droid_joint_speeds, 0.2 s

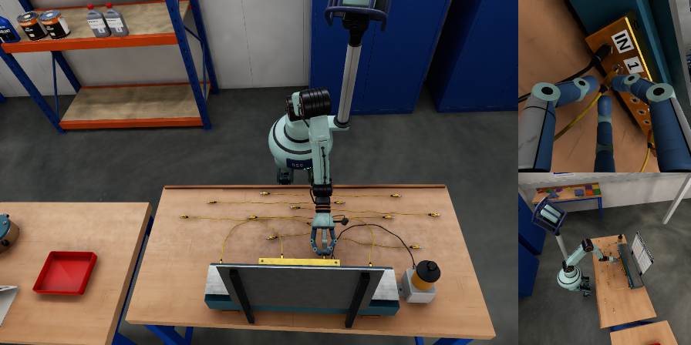R joints -11 35 121 15 -46 54, 603 78 59, 88 -1 -47, 23 -87 44, 19, tips 0 -18 146, 15 9 147, -15 9 147. Torso joints 280. Base. Camera 1204 -18 1310, -62 -11 -78, -6 99 -10

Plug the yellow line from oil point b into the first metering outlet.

[0.00, 0.00, 0.00, 0.00, -0.01, 0.00, 0.93, 0.000, 0.020, 0.000, -0.019, -0.009, 0.000, 0.022, -0.015, 0.000, 0.000, 0.000, 0.000, 0.00]
